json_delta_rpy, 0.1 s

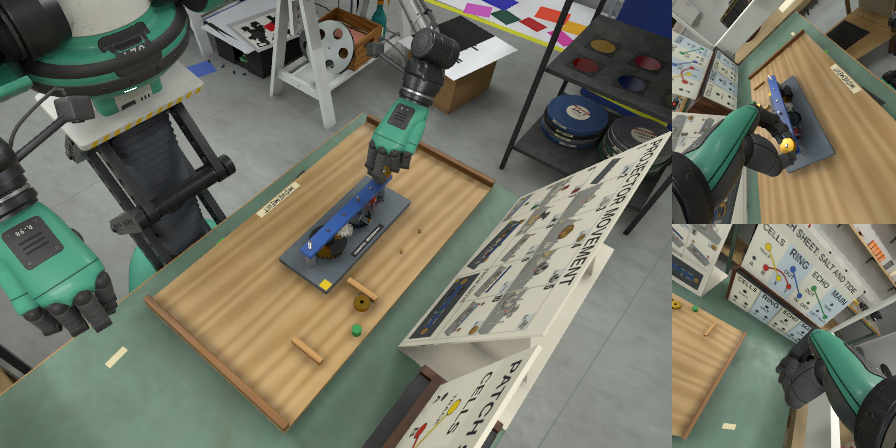R 531 -279 263, 0 0 -100, 100 0 0, 0, tips 21 44 80, 17 48 124, 6 44 75, -10 40 66, -22 38 59. L 512 222 99, 1 1 -100, -18 98 1, 19, tips 16 -29 124, 23 -63 125, 6 -63 125, -10 -42 56, -22 -41 51. Base. Camera 875 -281 724, -43 44 -79, 71 70 1

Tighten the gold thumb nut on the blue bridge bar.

{"left": {"rotation": {"roll": -0.2, "pitch": 0.0, "yaw": -10.9}, "grip": 0.04}}
